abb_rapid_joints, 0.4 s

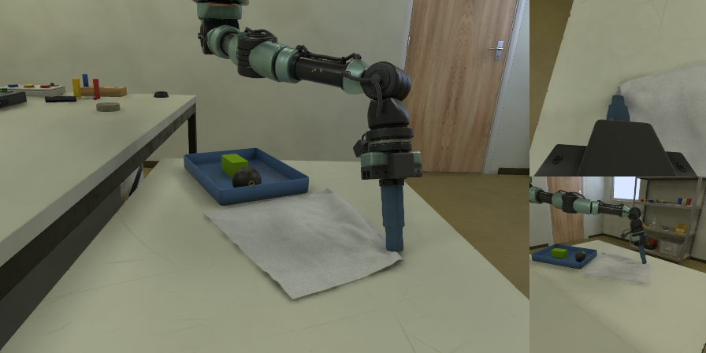R joints -14 82 -88 33 71 -69 40, 647 315 736, 34 6 -94, 17 -99 0, 0. Torso joints 412. Camera 1189 103 1019, -95 2 -32, 1 100 2
MoveAbsJ [-14.0,82.4,-88.2,33.3,71.5,-68.9,40.5], vmax, fine, tool0;
g_MoveTo 0.0;
Set_torso [412.3];

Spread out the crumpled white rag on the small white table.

MoveAbsJ [-19.2,81.5,-87.4,28.4,70.3,-66.1,41.2], vmax, fine, tool0;
g_MoveTo 0.1;
